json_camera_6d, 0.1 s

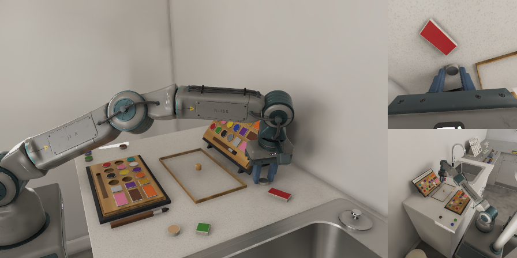R 192 135 813, -1 81 59, -98 10 -15, 32. Base. Camera 447, -4 -93 -36
{"arm": {"position": [0.192, 0.135, 0.813], "rotation": [0.185, 0.578, -0.795, -0.983, 0.102, -0.154], "gripper": 0.032}, "base": [0.000, 0.000, 0.000]}

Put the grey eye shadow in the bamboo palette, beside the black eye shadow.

{"arm": {"position": [0.192, 0.135, 0.813], "rotation": [0.185, 0.577, -0.795, -0.983, 0.102, -0.154], "gripper": 0.030}, "base": [0.000, 0.000, 0.000]}
